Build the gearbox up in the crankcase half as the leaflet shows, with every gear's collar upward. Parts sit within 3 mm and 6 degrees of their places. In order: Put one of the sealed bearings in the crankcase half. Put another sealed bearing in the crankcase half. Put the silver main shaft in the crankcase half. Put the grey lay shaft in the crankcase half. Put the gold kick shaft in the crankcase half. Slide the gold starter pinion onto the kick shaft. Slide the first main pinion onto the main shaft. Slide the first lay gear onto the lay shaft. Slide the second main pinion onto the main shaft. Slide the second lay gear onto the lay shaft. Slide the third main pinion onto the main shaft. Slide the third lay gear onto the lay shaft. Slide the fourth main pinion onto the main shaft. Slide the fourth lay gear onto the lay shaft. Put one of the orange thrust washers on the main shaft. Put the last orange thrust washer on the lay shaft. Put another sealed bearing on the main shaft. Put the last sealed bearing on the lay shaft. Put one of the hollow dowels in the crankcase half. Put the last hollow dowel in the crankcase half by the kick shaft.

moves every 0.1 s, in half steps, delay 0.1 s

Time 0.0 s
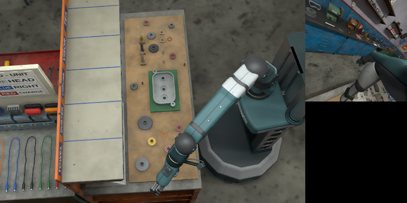C568 R500871316500600500430500428096t515488623i521606624m504606625e579806403

hold
R500496500
R500486500e500486500
R500472500e500472500
R500460502e500460500
R500450502e500458500
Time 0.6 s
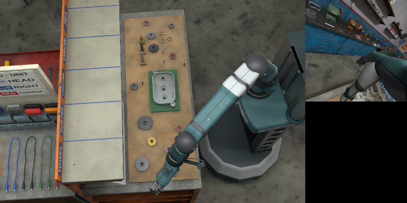C568 R500867316500600500430500428096t515488623i521606624m504606625e579804403

R500446500e500456502
R500452500e500456500
R500456500e500456500
R500458500e500456500
R500458500e500456500
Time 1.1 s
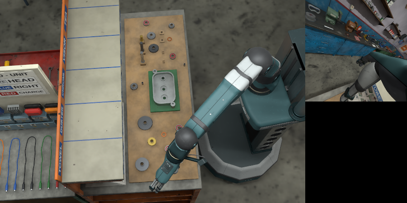C568 R500855316500600500430500428096t515488623i521606624m504606625e579793403

R500458500e500456500
R500456502e500456500
R500456502e500456500
R500456500e500456500
R500456500e500456500
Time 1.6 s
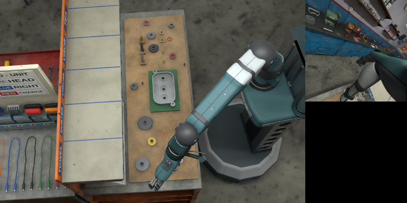C568 R501843316500600500430500428096t515488623i521606624m504606625e579781403

R500456500e500456500
R500460500e500456500
R500470500e498458498
R500484500e498474498
hold
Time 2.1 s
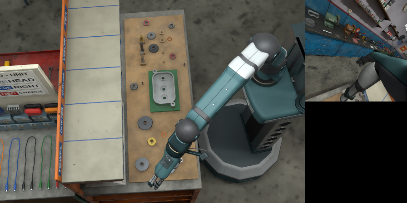C568 R501834316500600500430500428096t515488623i521606624m504606625e579770403

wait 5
Ri501500500
Ri502500500m501500500
Rm502500500
hold
hold
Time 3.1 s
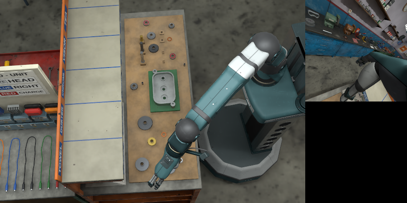C568 R500834316500600500430500428096t515488623i523605624m505606625e579769403

Ri501500500
hold
Rt500501500i501499500m500499500
R500510506t500511501i500485501m500488500
R500526514500502500500t500512501i500485501
R503550526t500515501i500487500m500488500
R503574538500504500500t500513500i500490500m500488500
R503592546500506500500t500506500i500495500m501489500
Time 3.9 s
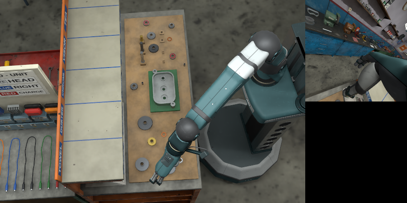C568 R501841320500600500429500429074t515502624i524589625m506593625e579768404

R503598548500506500500t500505500i500495500m501495500
R505598548500506500500t500501500i500499500
R505596550500506500500t500508500i500496500m500498500
R503596550500506500500t499500500i500499500m500499500
R501598550500506500500t500507500i500496500m500495500
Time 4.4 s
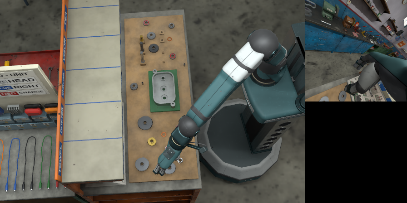C568 R502866332500600499425500433058t515511624i524583625m507585625e578768405

R503598548502506500500t500499500i500501500m500499500
R503598548500506500500
R503598550500506500500
R501598550500506500500
R501598550500508500500
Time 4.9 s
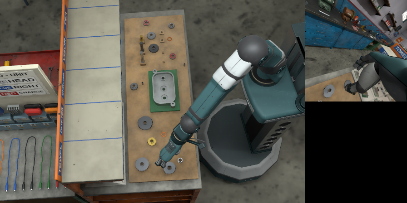C568 R503891344500600500422500438057t515511624i524583625m507583625e571773402

R501598550500508500500
R501598550500508500500
R499598550500508500500
R497598550500508500500
R495596550500508500500
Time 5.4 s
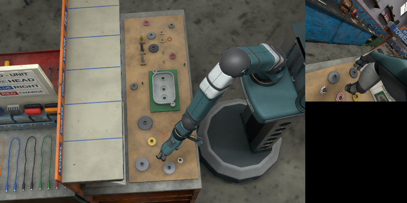C568 R504917356500600500417500444058t515511624i524583625m507583625e558783397

R495596550500510500500
R493594550500510500500
R493580544500508500500
R493558534500506502500
R497532522500504502500
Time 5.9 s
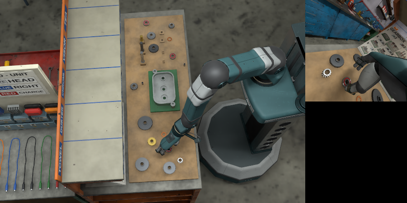C568 R503940368501600500413501450058t515511624i524583625m507583625e543800395

R498512510
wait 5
R500500500
hold
hold
R500516500
R500532500
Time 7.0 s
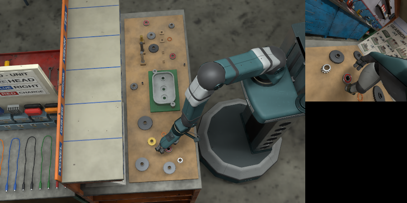C568 R502943369500600500413500451058t515511624i524583625m507583625e541803395

R500536500
R500528500
R500522500
R500520500
hold
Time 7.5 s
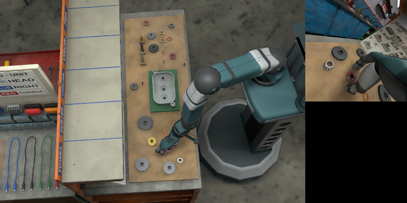C568 R502950369500600500413500451058t515511624i524583625m507583625e538810393

R500504500
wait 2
R500506500
R500508500m499500500
hold
Rm499501500
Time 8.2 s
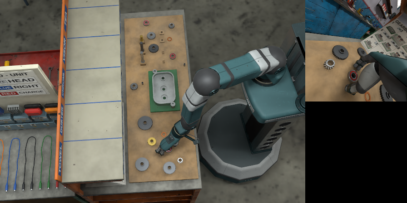C568 R502951369500600500413500451058t515510624i524583625m507583625e537812393

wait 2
R502504502
R504502502m500501501
hold
Rm501500501
hold
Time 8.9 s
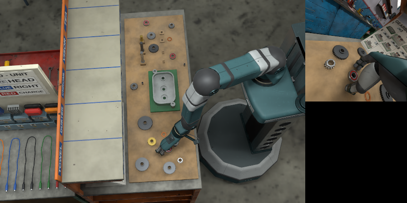C568 R503951369500600500413500451058t515511624i524584625m506584625e537811393

hold
Rt500506500i500494500m500494500
Rt500512500i500488500m500488500
Ri500488500m500488500
Rt500511500i500488500m500487500
Rt500510500i500495500m500489500
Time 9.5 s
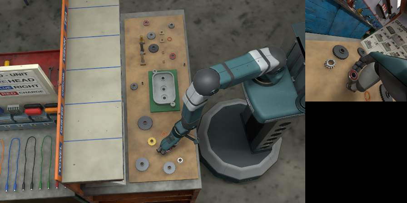C568 R503951370500600500413500451040t515518625i524572625m506573626e537811393

R500500498t500511500i500495500m500494500
R500494500t500505500i500495500m500495500
R500482500t500502499i500498500m500497499
R500470500t501506498i499496499m500494498
R500468500t501512497i499496498m500494497
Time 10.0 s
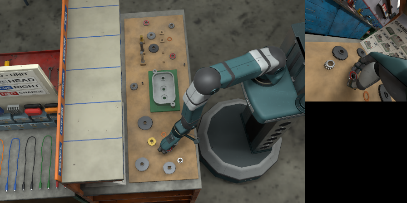C568 R503949369500600500413500451030t515522625i524567626m506567626e538810393

R500472500
R500484500t501513497i499494498m500493497
R500494500i499494499
hold
Rt500510498i500495499m499494498
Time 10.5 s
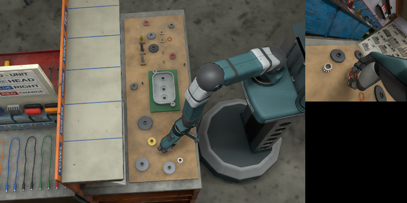C568 R503944369500600500413500451028t515523624i524566625m507566625e540805394

R500500504t500509498i500496499
R498496518500504500500
R495494540500510500500
R494488572500518500500
R493486600500524500500
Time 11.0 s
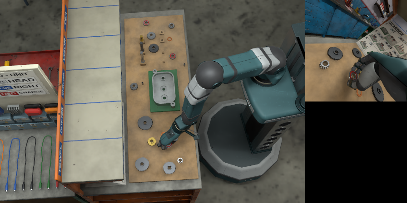C568 R502943375500600500411500455028t515523624i524566625m506566625e539804396

R491482614500526500500
R489482618500528500500t500510498i499496499
R489484620502530500500t500511498i499495499
R489484622502530500500t500512498m500493498
R489486624502530500500
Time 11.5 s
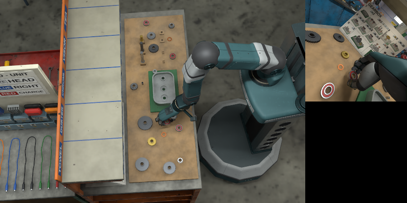C568 R501939403500600499402500478028t515523624i524566625m506566625e536799413

R489490624502532500500
R489494616500530500500
R493500604500528500500
R496508578502518500500
R497516546502510500500
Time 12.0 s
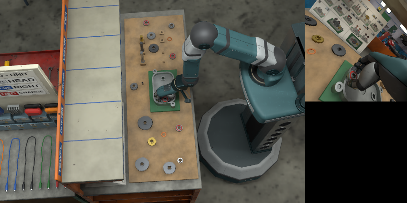C568 R499937431500600499400500504028t515523625i524566625m506566626e535797432

R497512522
hold
R500500504
Rt499509498i499496499m501495498
hold
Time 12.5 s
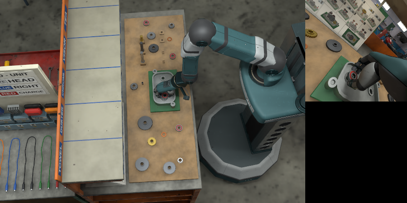C568 R498939435500600500400500507028t515523625i524566625m506566626e534799436

hold
hold
R498508500
R496516500
R496520500
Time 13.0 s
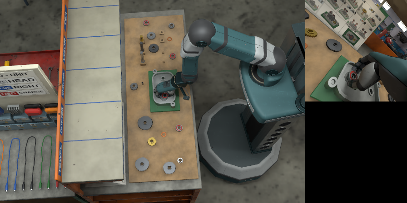C568 R498941435500600500400500507028t514523625i524566625m507566626e534799436

R498516500
R500510500
hold
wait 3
R500502500
hold
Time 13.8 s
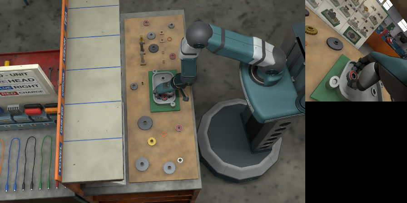C568 R498943435500600500400500507028t514523625i524566625m507566626e532803436

R500504500
R500504500t501507499i499497500m500496499
R500504500t500502500i500499500m500498500
Rt500499500i500501500m500501500
Rt500497500i500503500m500503500
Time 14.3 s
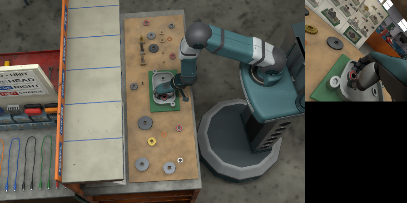C568 R498944435500600500400500507029t515523625i524566626m507566626e531804436

Rt500495500i500505500m500506500
Rt500490499i500512499m500513499
Rt501490499i500510499m500513499
Rt501494500i500506500
Rt501501500m500504500
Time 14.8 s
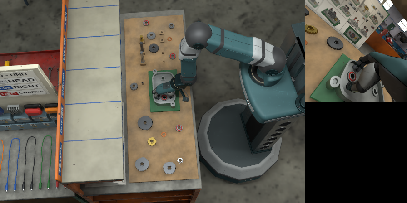C568 R498944435500600500400500507048t514514624i524577625m507577625e531804436

hold
Rt500503500
Rt500502500m499503501
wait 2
R498482498i500501500m500504501
R502462492500498500500
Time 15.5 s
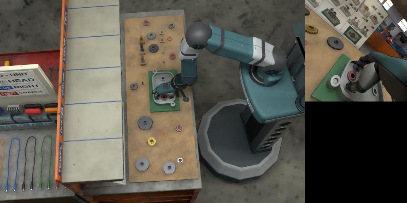C568 R498944435500600500400500507048t515515624i524578626m506578625e531804436

R511456474500494498500m500501500
R525462449500488500500m500498500
R536480425500480500500
R544498409500474500500m500498500
R545512401500472500500
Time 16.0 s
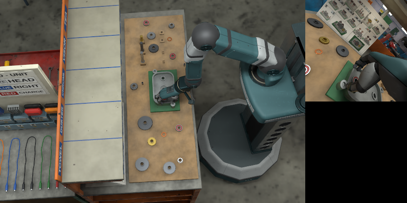C568 R503936423500600500400500496049t515515624i524579625m506580626e536795430

R547518401500470500500
R548524403500470498500
R544526409498472498500
R532526429498480500500
R521522455498488500500
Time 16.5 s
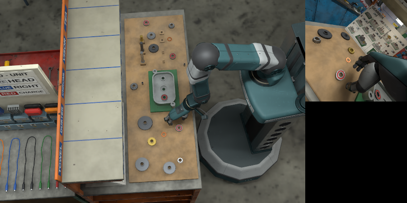C568 R514941400500600501404500471049t515515624i524579625m506579626e536800412

R509512478
R504504490
hold
hold
hold
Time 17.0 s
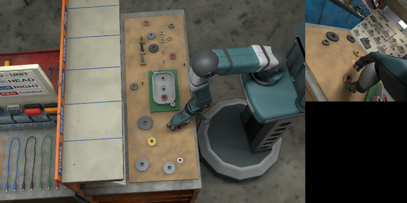C568 R516944396500600500405500468049t515515624i524579625m506579626e536803407

hold
R500514500
R500530500
R500536500
R498530500
R500522500
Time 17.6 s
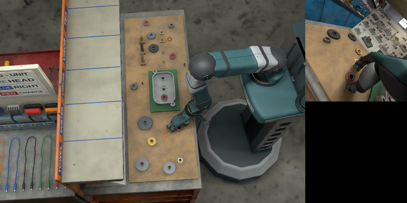C568 R516948396500600500405500468049t515515624i524579625m506579626e533808406

R502514500
hold
hold
Rt500506500i500494500m500494500
Rt500512500i500488500m500488500
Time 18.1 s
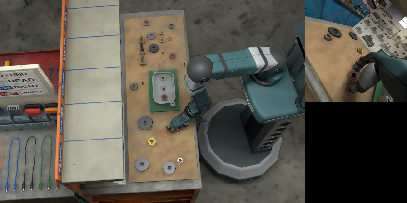C568 R516951396500600500405500468049t515515624i524579625m506579625e532811405

Ri500488500
R500502500t500511500i500494500m500490500
Rt499500500i500495500
R498498500t500503499i499498499m500499499
R500492500t500507498i499496499m500498498
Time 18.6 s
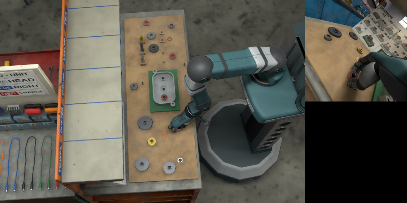C568 R516951396500600500405500468030t515522625i524567626m506567626e532811405

R498476506t501512497i499496499m500497498
R496458514500504500500
R485452538500512500500t501511498i499494499m500494499
R476454565500520500500t501510498
R468464585500526500500
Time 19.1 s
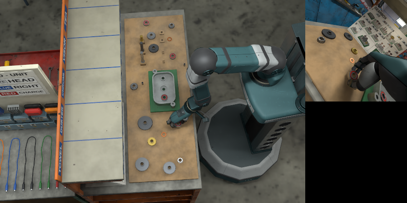C568 R514943401500600500404500473029t515524624i524567626m506568625e535803409

R462470597500528500500
R461480603502530500500
R461488607500530500500
R461494609500530500500
R461498607500528500500
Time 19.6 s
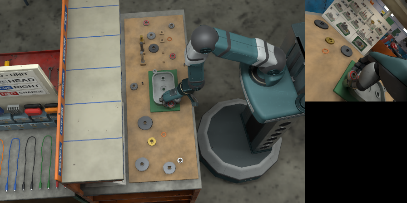C568 R505937425500600500400500499028t515524624i524567626m506567626e536796428

R465500601502526500500
R468502589502522500500
R478508563502514500500
R489516536502508500500
R496514516
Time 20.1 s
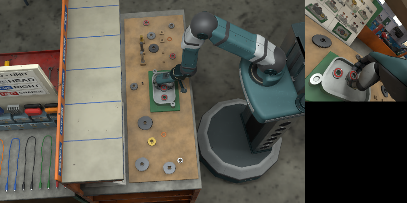C568 R497938445501600500401501517028t515524624i524567626m506567626e536797442

Rt500507499i500496499m500496498
hold
hold
hold
hold
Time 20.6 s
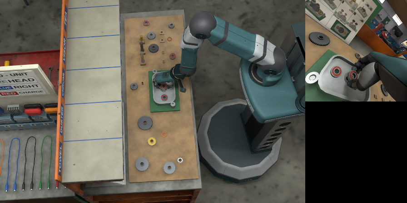C568 R497940447500600500402500518029t515523624i524566626m506567625e535799444

hold
R500506500
R500514500
R500518500
R500516500
R500510500
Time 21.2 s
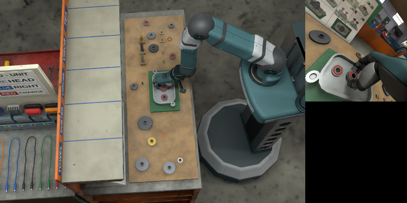C568 R497942447500600500402500518029t515523624i524566626m506567625e534801444

hold
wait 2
Rt502508498m500497499
hold
hold
R500502500
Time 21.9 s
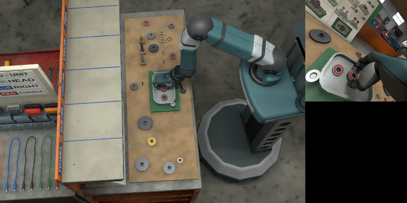C568 R497943447500600500402500518029t516523624i524567626m506567625e533802444

R498506500
R498506498
R500504498t500506499i499497499m500498499
R502502500500500500500t500502500i500499500m500499500
Rt500499500i500501500m500501500
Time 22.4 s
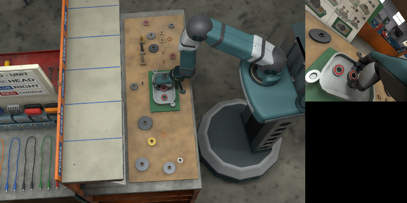C568 R497944447500600500402500518029t516523624i524567626m506568625e532803444

Rt500497500i500503500m500503500
Rt500495500i500505500m500505500
Rt500491500i500512500m500510500
Rt500495500i500509500m500508500
hold
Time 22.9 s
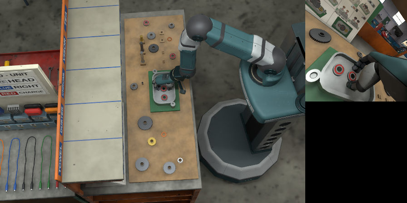C568 R497944447500600500402500518040t516518624i524573626m506573625e532804444

hold
hold
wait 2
R500482500t500506500i500494500m500495500
R496462504500502500500
R485442522500506500500i500494500m500495500
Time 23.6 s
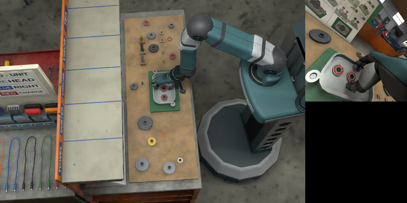C568 R497942447500600500402500518043t516518624i524576626m506576625e533803444

R471432543500510500500t500501500i499498500m500499500
R458436563500512500500t500505499i499497499m500498499
R450446575500514500500t499501500m500499500
R444452581500514500500t500504499i500496499m500497499
R444452581500514500500t499498501i500501501m500501501
